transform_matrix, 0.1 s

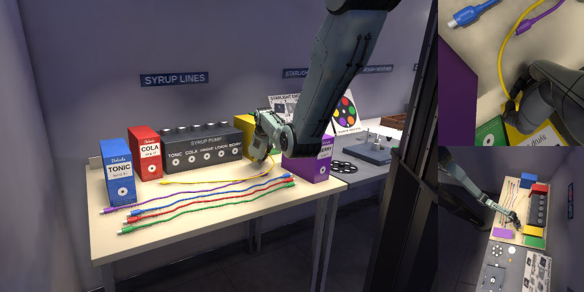R 276 -636 897, -22 -85 -49, 48 34 -81, 0, tips 23 43 129, 25 65 131, 8 54 75, -14 52 67. Base. Camera 193 595 1364, 24 -91 -33, -97 -25 -1
matrix: -0.850 0.480 -0.215 0.276 0.407 0.341 -0.847 -0.636 -0.333 -0.808 -0.486 0.897; gripper: 0.000; thumb: 0.023 0.043 0.129; index: 0.025 0.065 0.131; middle: 0.008 0.054 0.075; ring: -0.014 0.052 0.067
base: 0.000 0.000 0.000

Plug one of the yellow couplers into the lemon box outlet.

matrix: -0.853 0.478 -0.212 0.278 0.403 0.342 -0.849 -0.636 -0.333 -0.809 -0.484 0.898; thumb: 0.025 0.065 0.116; index: 0.029 0.046 0.118
